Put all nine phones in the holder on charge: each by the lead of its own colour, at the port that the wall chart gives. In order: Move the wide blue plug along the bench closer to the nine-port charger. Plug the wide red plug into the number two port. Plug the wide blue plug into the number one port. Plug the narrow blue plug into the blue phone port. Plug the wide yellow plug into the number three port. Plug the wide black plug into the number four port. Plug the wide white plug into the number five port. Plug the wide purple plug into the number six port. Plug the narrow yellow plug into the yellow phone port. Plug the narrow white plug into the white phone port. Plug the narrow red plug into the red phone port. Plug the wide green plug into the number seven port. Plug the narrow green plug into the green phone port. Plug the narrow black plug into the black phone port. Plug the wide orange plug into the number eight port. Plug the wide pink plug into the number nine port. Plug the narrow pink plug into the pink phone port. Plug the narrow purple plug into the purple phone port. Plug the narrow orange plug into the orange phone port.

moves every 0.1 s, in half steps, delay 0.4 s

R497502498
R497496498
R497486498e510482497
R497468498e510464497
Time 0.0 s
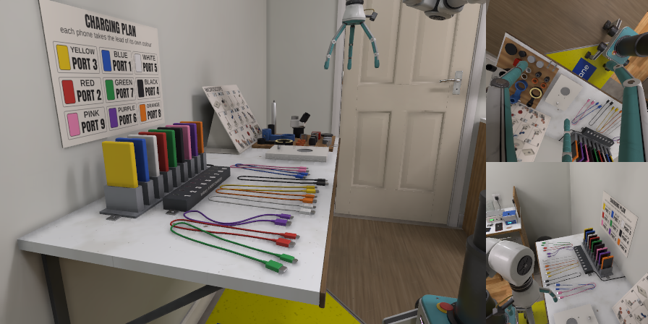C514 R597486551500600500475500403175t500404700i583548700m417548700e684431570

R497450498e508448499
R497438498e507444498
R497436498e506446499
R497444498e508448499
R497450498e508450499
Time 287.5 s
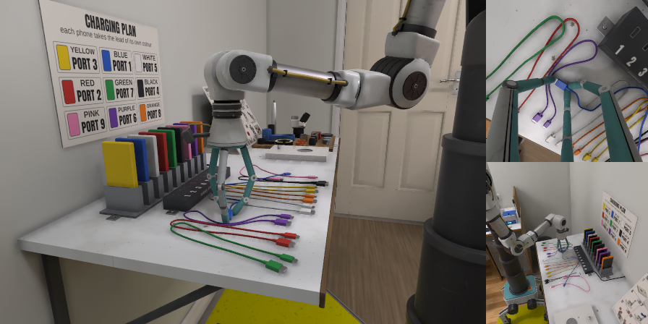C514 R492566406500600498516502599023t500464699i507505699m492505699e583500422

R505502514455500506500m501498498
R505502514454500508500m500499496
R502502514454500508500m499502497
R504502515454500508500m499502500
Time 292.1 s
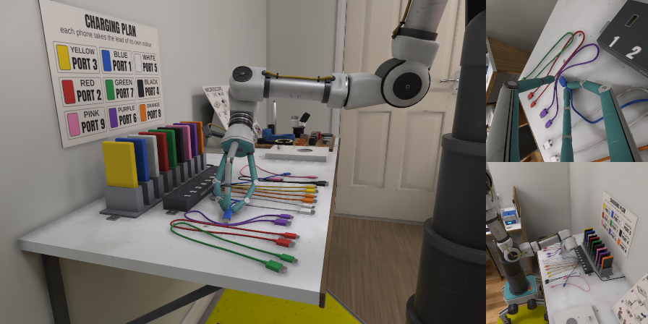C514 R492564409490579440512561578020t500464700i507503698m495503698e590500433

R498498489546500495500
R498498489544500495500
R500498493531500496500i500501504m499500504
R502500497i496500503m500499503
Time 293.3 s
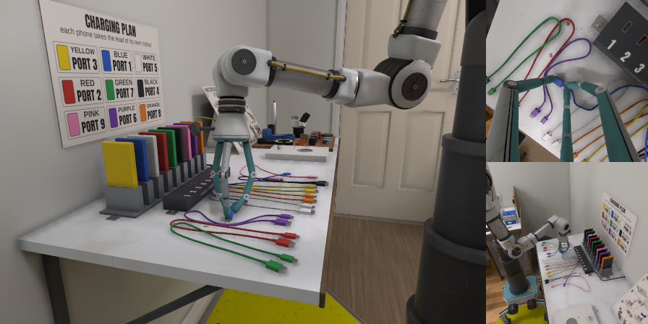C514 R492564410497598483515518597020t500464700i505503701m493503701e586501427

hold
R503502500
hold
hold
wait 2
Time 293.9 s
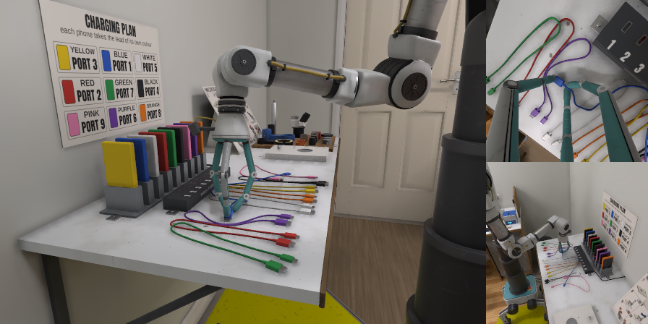C514 R492564410497598483515518597020t500464700i506503700m494504700e586501427

Rt500504500
hold
Rt500504500
Rt500504500
Rt500504500
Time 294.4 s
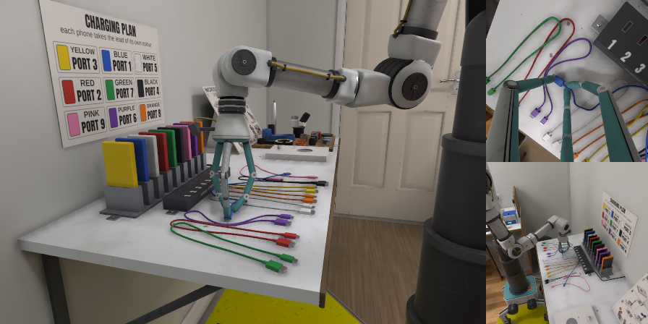C514 R492564409497598483515518597019t500465700i506503700m494504700e586501427

Rt500504500
Rt500504500
Rt500504500
Rt500505499i499500500
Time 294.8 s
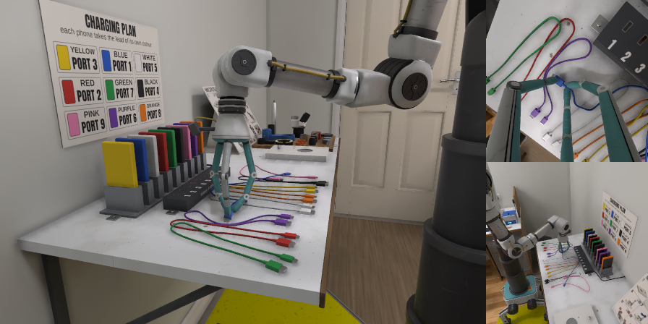C514 R492564409497598483515518597015t500472700i506503700m494504700e586501427

hold
hold
hold
Rt500498500i502501500m498500500
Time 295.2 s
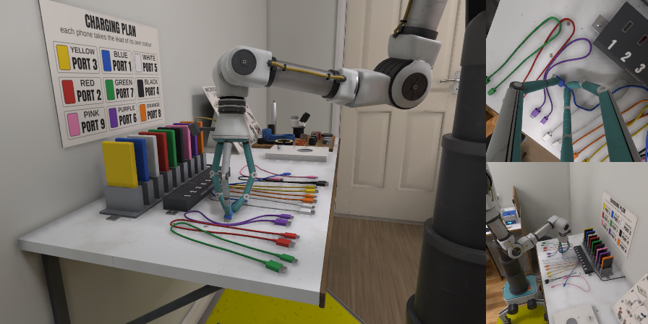C514 R492564409497598482515518597012t500476699i506504700m494504700e586501427

hold
Rm498501500
Rt500497500i502501500m498501500
Rt500497500
Rt500497500m498501499
Rt500497500i502501499
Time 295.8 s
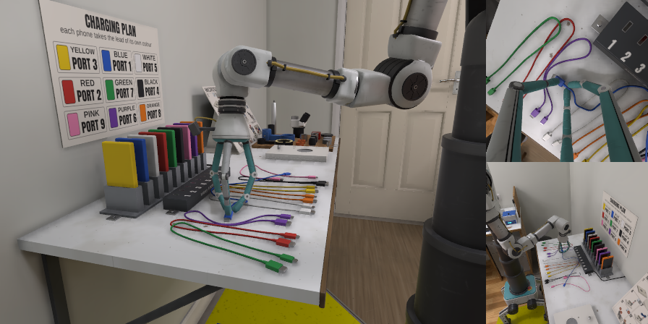C514 R492564409497598482515518597017t500474699i508505700m492505700e586501427

Ri502501500m498501500
hold
hold
R502494501504502501500
R501486498511504498500
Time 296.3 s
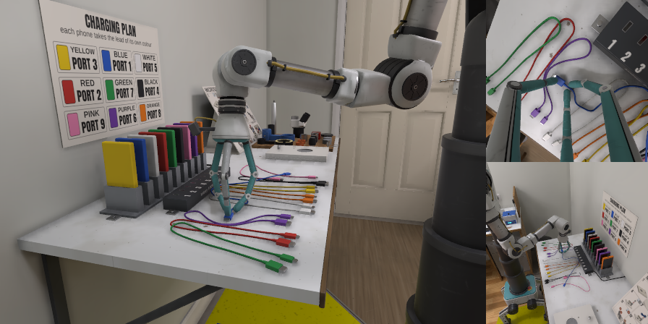C514 R492564409497598483515518597024t500469699i511506700m489506699e586501427

R502482491520506497500
R501484486526508495500
R499488482532508494500
R497490480533508492500e459492472
R498492486524506495500
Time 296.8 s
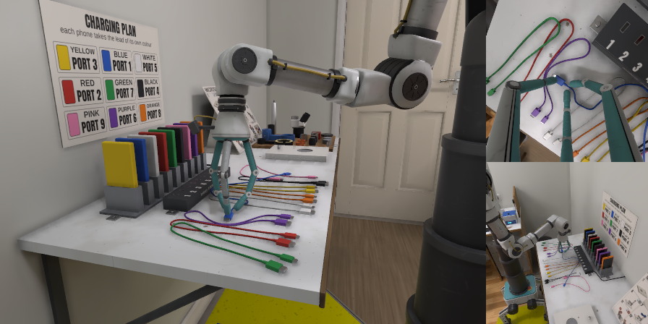C514 R492563409498599488517512598025t500469699i511506700m489506700e586501426

R502496494514504498500
R503500500
hold
hold
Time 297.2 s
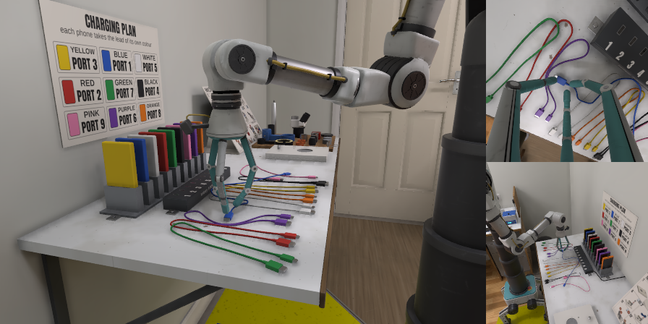C514 R492560407501600507522493597025t500469699i511506700m489506700e581500421

hold
hold
R503510500
R502518497500498500500
R504522495
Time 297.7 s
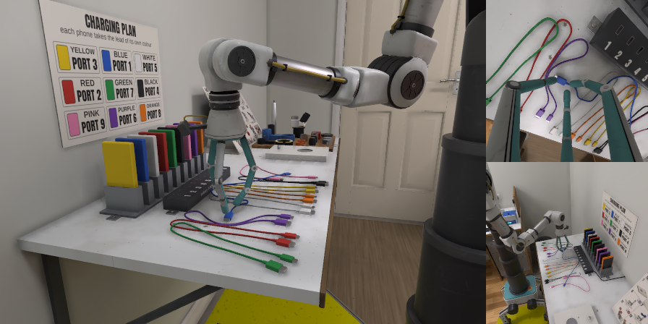C514 R492560407501600508523492597025t500469699i511506700m489506700e580500421

R502516497
R501512498500500500500
R503510500
R501508498
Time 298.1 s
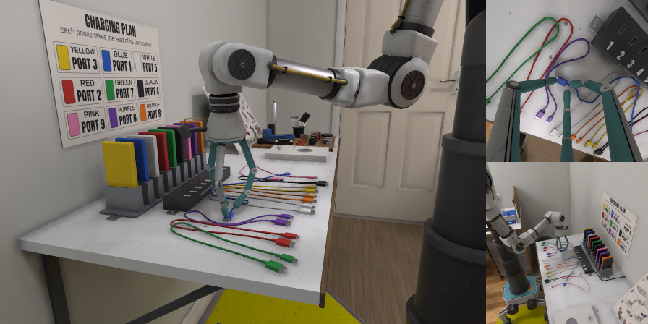C514 R492563407502600508522492597025t500469699i511506700m489506700e580500420

R501508498
Rt500499500
hold
Rt500498501
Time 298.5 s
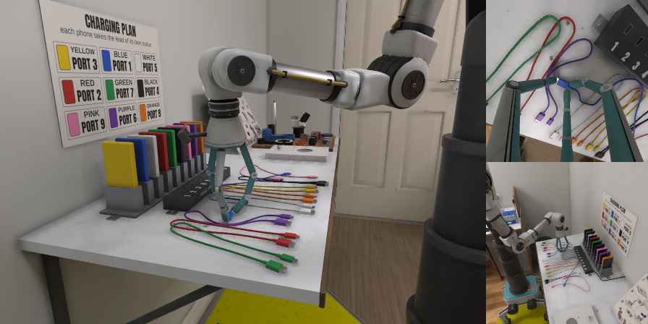C514 R492564406502600508522492597025t500469699i511506700m489506700e580500420

hold
Ri500500499
Rt500502500
Rt500503499
Rt500505498i494496500m510494499
Ri493496500m512493499
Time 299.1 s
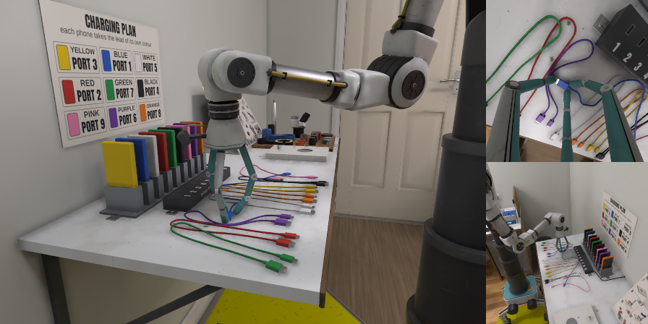C514 R492565406502600508522492597027t500467700i512507699m489507700e580500420

Rt500504498i488493499m512493499
Rt500502499i487493498m514491497
Rt500501501i485492497m513489495
Rt500500502i484491494m514489492
Rt500500503i483491492m510491494
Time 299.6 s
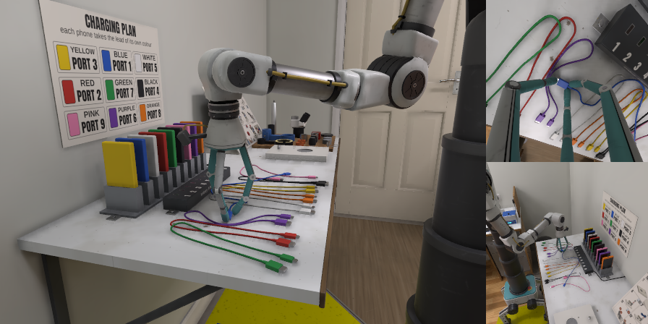C514 R492565406502600508522492597019t500470698i508505701m494505702e580500420

hold
hold
Rt500504498i501503499m504503498
Rt500506495i501505498m506506496
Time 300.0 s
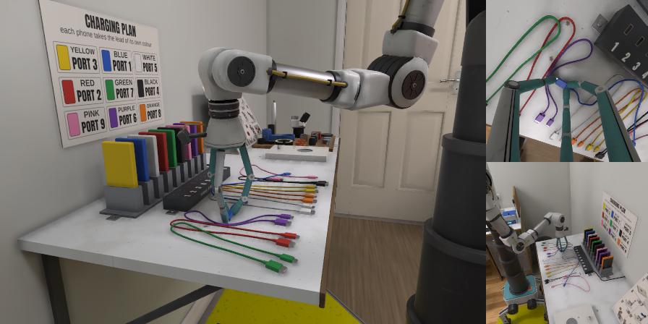C514 R492564406501600508522492597019t500466700i506502701m492501701e580500420

Ri501506498m508507496
Rt500506496i498503497m509504495
Rt500502500i494499498m509499496
Rt500498502i489494498m507493498
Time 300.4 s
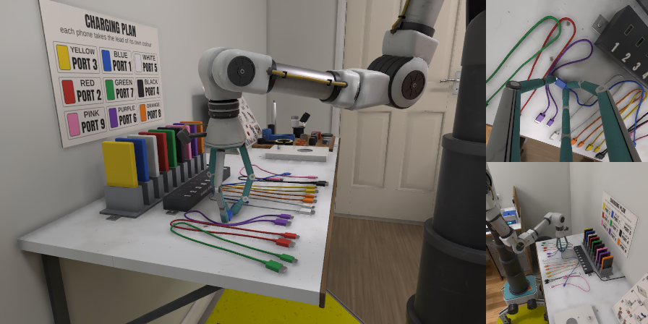C514 R492565406502600508522492597020t500469699i508504700m493505700e580500420

Rt500499503i493495501m503492501
R503502502496500502500t500502501i501500500m501499500
R503502502490500503500t500502501i501501499m503501498
R504504505486500502500t500500501m504501498
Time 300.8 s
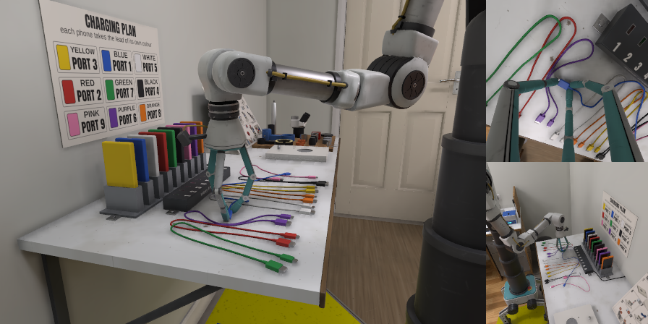C514 R492565406502600508522492597019t500472697i509507699m495507698e580500420

R502502507483500502500
R504502505486500502500t500497501m502500499
Rt500495501
Rt500498500
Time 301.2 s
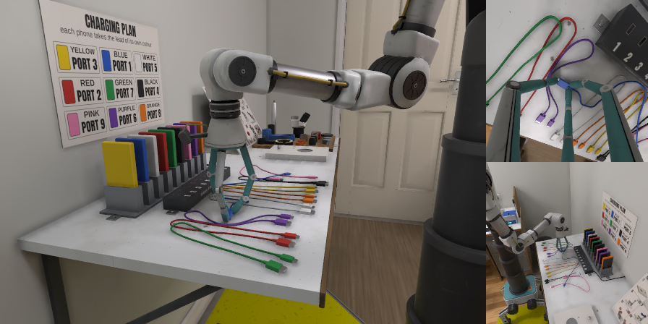C514 R492565406501600504522496597020t500471699i510507699m495507699e582500421

Rm501499500
Ri499499500
Rt500503500
Rt500502501
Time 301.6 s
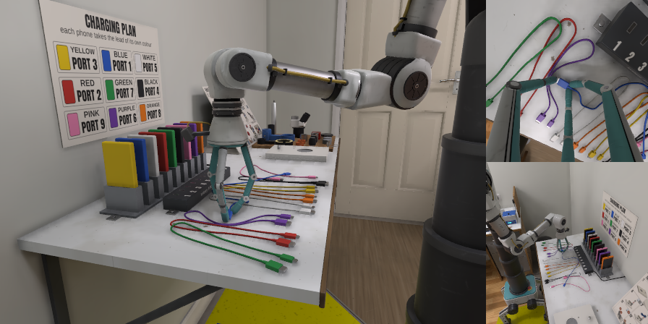C514 R492565406500600498522502597023t500467700i511507699m495508698e583500421

Rm501499500
Rt500502501
hold
hold
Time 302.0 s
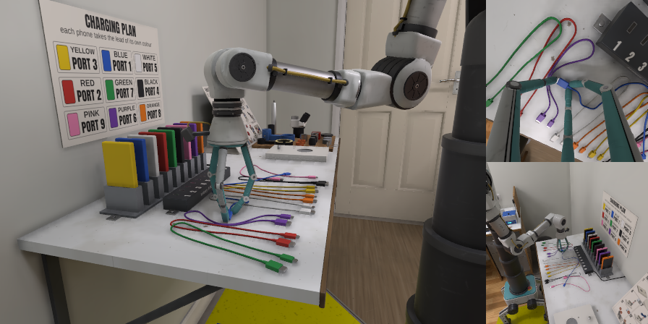C514 R492565406500600498522502597021t500470700i511506700m495507699e583500421

Rt500502501
hold
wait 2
R502502504493500502500
R502502507488500503500
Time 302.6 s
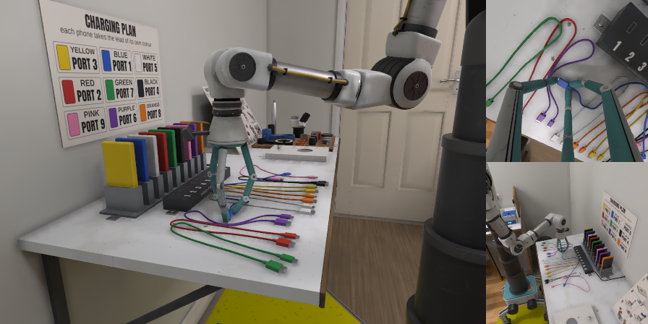C514 R492565406500600498522502597020t500471702i511506700m494507699e583500422

R504502508482500504500m501498500
R504502508481500506500
R502502507481500506500e510500517
R504502505479500504500
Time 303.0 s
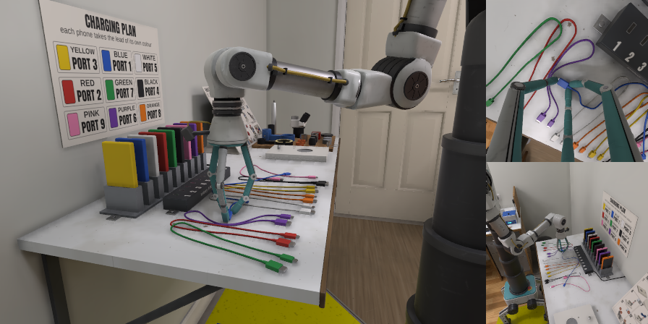C514 R492565406499600494522506597020t500472702i511506700m494507699e584500422

R504502505479500504500i500499500
R505502506479500504500m500499500
R502502507479500504500m500499500
R502500507479500504500
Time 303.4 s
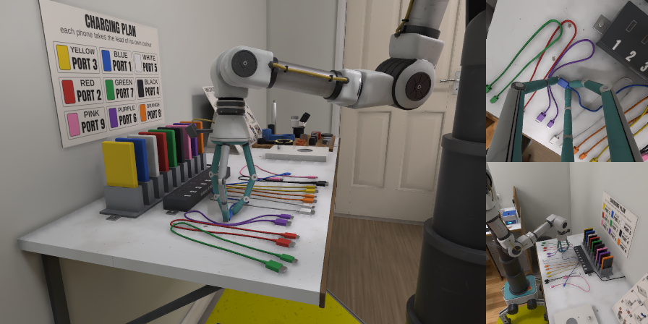C514 R492565406496599483522517596019t500472702i511506700m494506699e587501425

R502502507479500504500
R504502505481500506500m501499500
R504502505
R503500502493500502500
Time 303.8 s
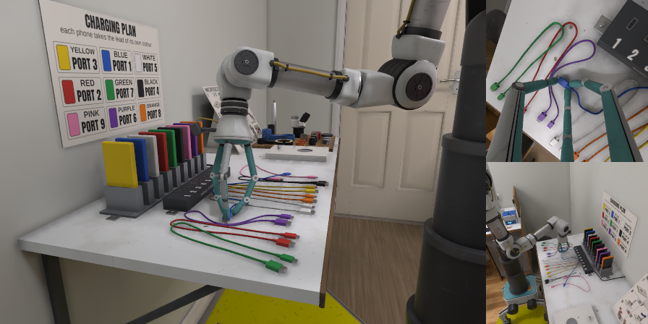C514 R492565406494596473521528594019t500473702i511505700m494505699e589501427

hold
hold
hold
hold
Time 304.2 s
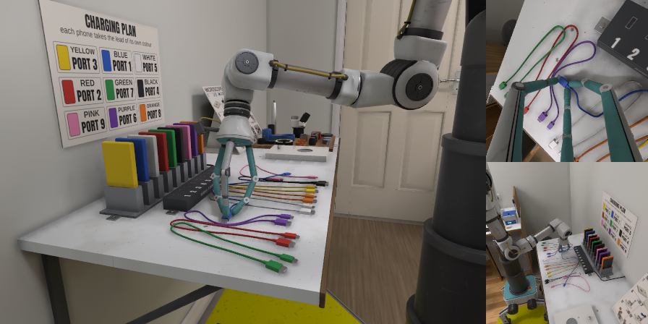C514 R492565407491593463520537590018t500473702i511505700m494504700e591501428

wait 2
Ri494498500m500499500
hold
Ri493498499
Ri492497498m503500499
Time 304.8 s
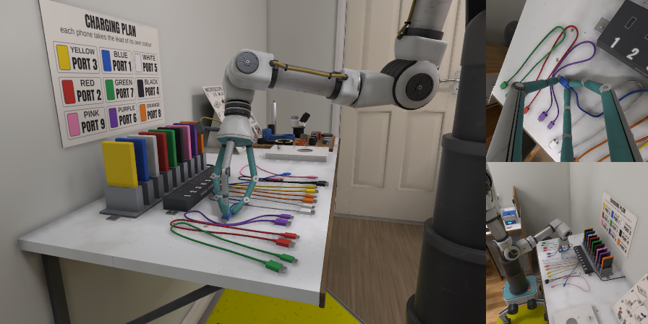C514 R492564407491592463520538590018t500473702i511505700m494504700e591501428

Ri490497497m505500499
Ri489497496m507500498
Rm509501498
Ri490497495m512501496
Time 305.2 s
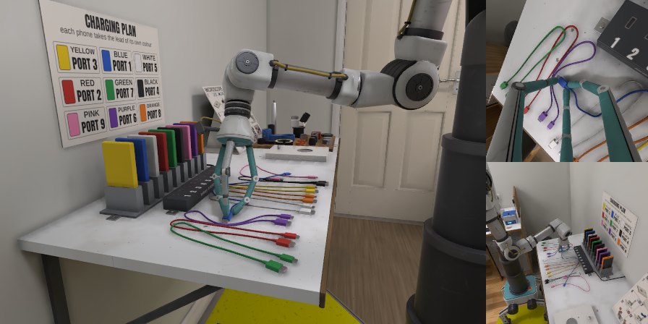C514 R492564407491593463520538590016t500473702i507504700m492503700e591501428

hold
hold
hold
R504502505485500504500
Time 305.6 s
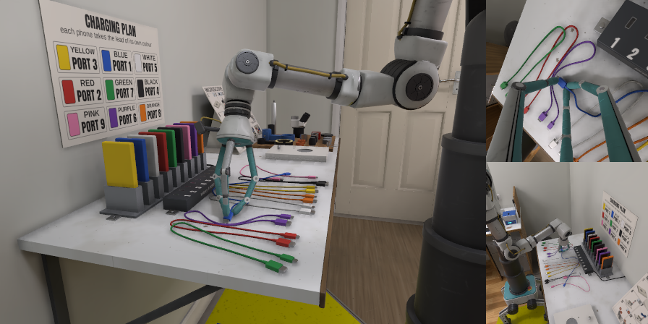C514 R492564407491593463520538590015t500473702i505503700m492503700e591501428

R506502509471500506500
R506504515461500508500
R505504514457500510500
R503506512454500511500
R503506510457500510500
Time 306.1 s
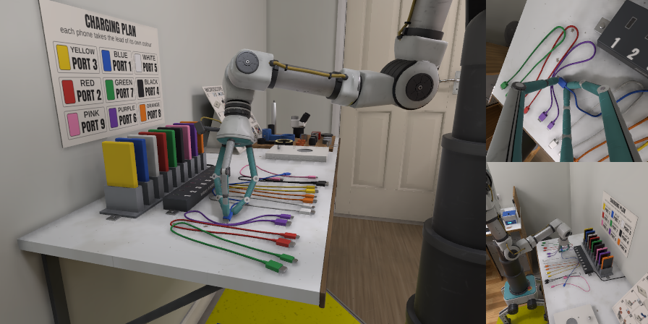C514 R492564406491591459520542589015t500473702i506503699m493503700e591501428

R501502508470502507500
hold
hold
hold
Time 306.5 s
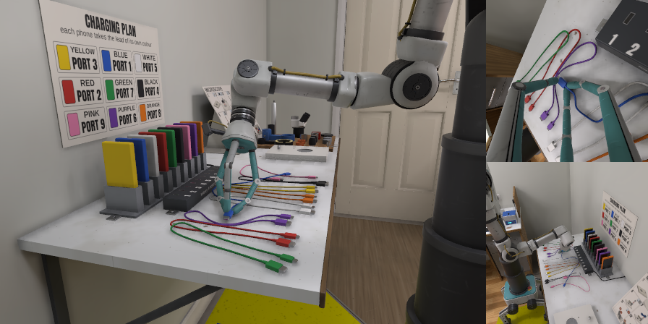C514 R492564407486575435517566573015t500473702i506503699m493503700e592501432

hold
Rt500514498i499500501m502500500
Rt500514497i498500501m504500500
Rm505500500
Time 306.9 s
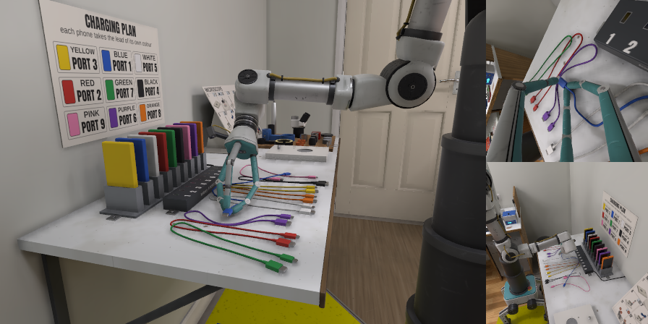C514 R492564407484570431516571568015t500473702i506503699m493503700e592501432

Ri495499499m507499498
Ri493498497m508498497
Ri491498495m509498495
hold
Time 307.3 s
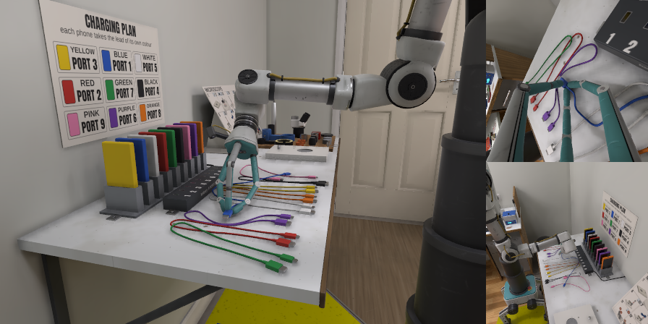C514 R492564407484570431516571569007t500486699i508504701m493504701e592501432

hold
Ri497500500m501500500
Ri495500500m501500501
Ri494499501m502500502
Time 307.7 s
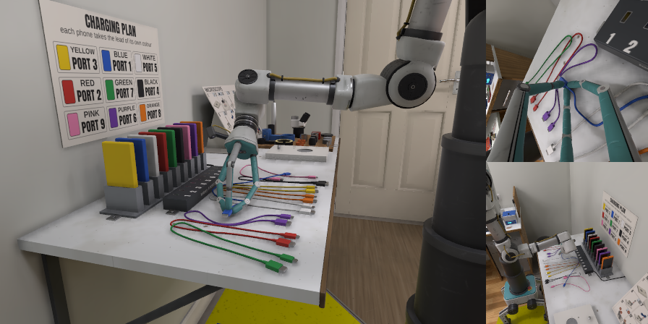C514 R492564407484570431516571569006t500487699i507503699m494503699e592501432

Ri492499500m505500501
Ri492498498m508499498
Rt500505500i489496494m512497494
Ri492497494
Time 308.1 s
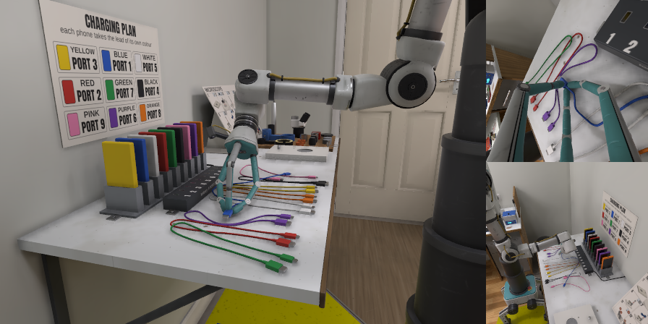C514 R492564407484570431516571569007t500487699i507504701m492504701e592501432

Rm512498494
Rt500504500i490497494m514498493
Rt500505500i487495493m516496492
Rt500506500i484493492m518494492
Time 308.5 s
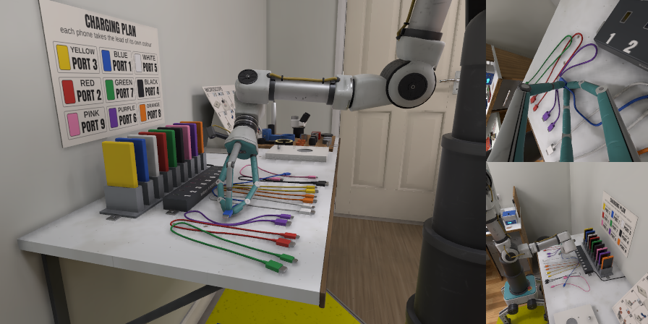C514 R492564407484570431516571569004t500489700i506503700m493503700e592501432

hold
hold
hold
Rt500500498i494498499m503497499
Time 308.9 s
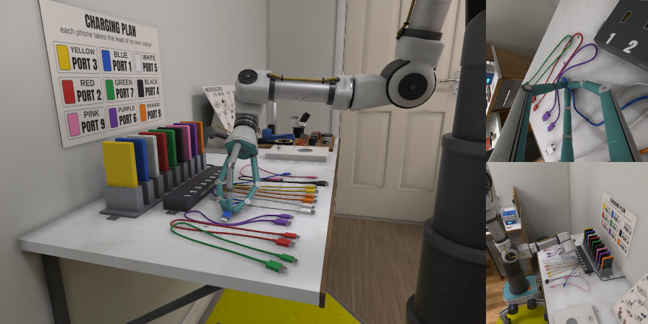C514 R492564407484570431516571569003t500491701i507504698m495504699e592501432

Rt500500497i490496499m505494498
Rt500501496i486494498m508492497
Rt500503497i483493496m513491496
Rt500505498i482493493m518493493
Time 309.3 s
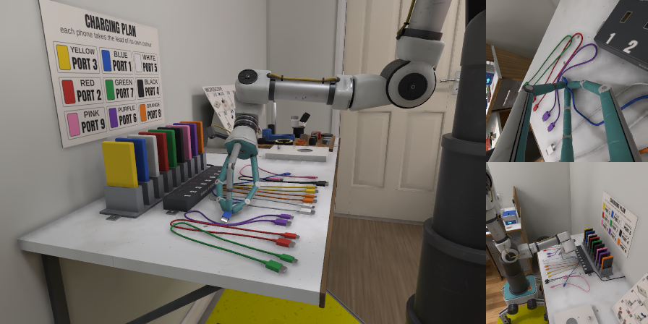C514 R492564407484570431516571569004t500490700i507503699m494504699e592501432

Rt500505501i484495492m522496491
hold
hold
R502496501t500499502i498498496m507502496
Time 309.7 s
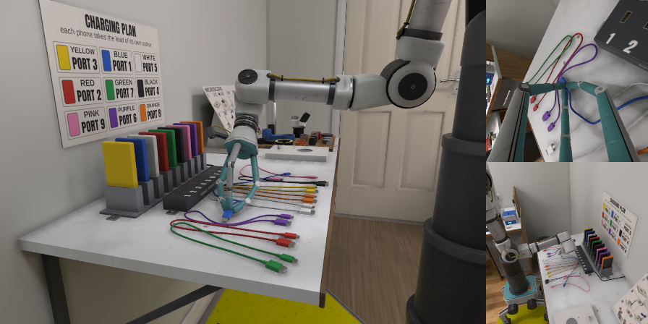C514 R492564407484570431516571569001t500491697i504501700m492499700e592501432

R503492502t500497503i499498496m511503495
R503490502t500496503i499498496m513504494
R502486501i493495495m514502494
R500482500t500502499i489495495m510497496
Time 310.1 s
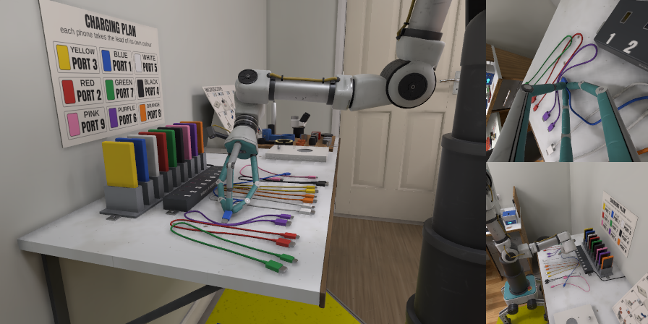C514 R492563407484570431516571568002t500492700i506504699m493502699e592501432

R499474502t500503498i494500500m499495501
R496466502i499504503m494494503
R495464504m494494502
hold
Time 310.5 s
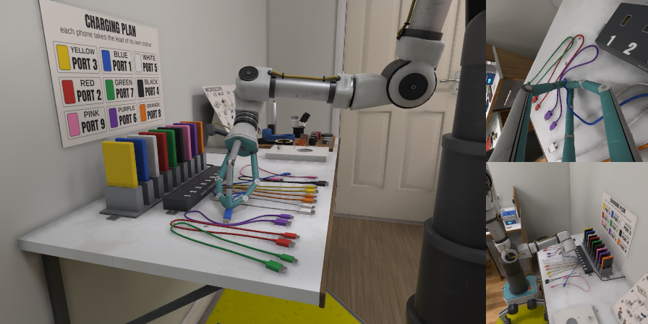C514 R492561407484570431516571569003t500489702i503497695m504508695e593501432

R500490503t500502499
Ri500503501
hold
Rm502497499
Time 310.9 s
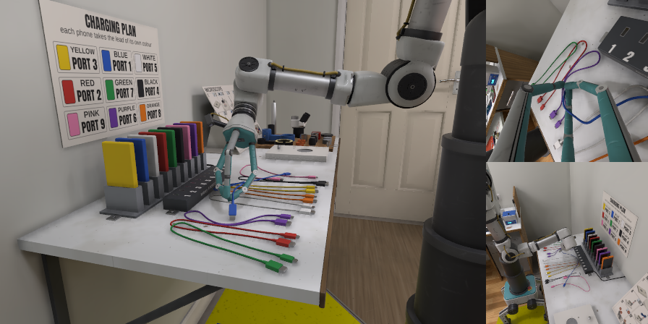C514 R491555408484571431516571569001t500489701i503499697m496505699e592500433

hold
hold
R502510501
R502520501
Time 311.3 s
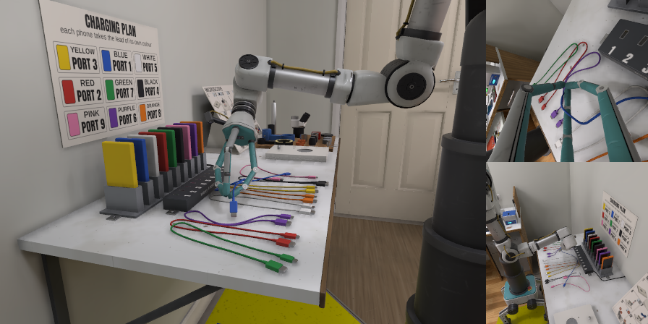C514 R491555408484570431516571569001t500490700i504500698m495504699e592500433

R502528501
R503528500
R503520500
hold
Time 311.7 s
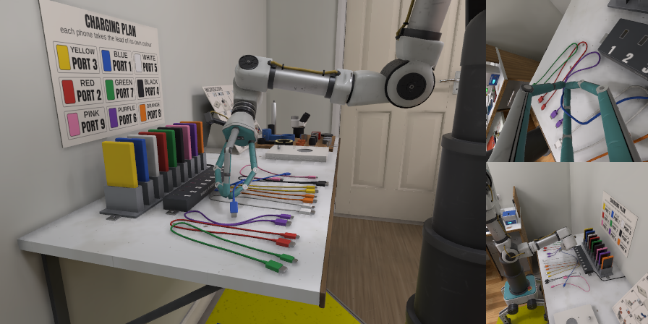C514 R491557408484570431516571569001t500490700i504500698m495504699e592500433

hold
hold
Rt500488499i513509501m488506500
Ri512509501m487507500
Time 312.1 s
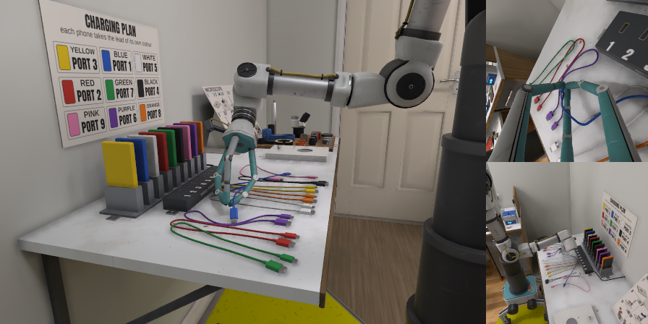C514 R491560408484570431516571568001t500490700i505500698m495504699e592500432

Rt500487500i513509501m486508501
Rt500484501i513508501m487507501
Rt500487500i510506500
hold
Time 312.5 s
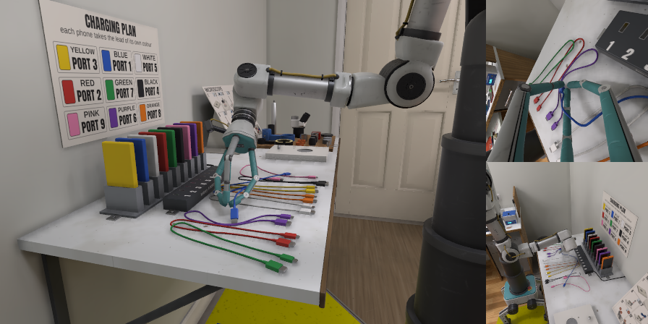C514 R491560407484570431516571569025t500479699i515509699m484509699e592500432

hold
hold
hold
hold
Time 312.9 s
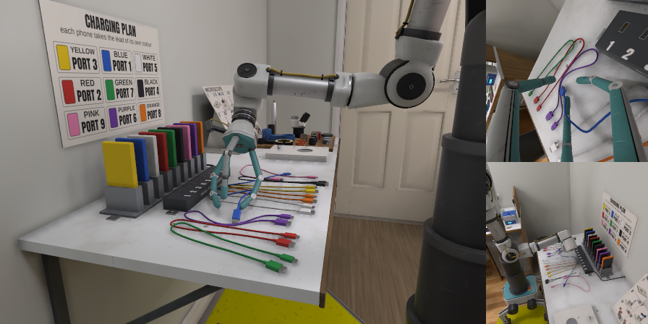C514 R491560407484570431516571569051t500465699i526515699m474515700e592500432

hold
hold
R505502496515498496500
R508502493532498494500
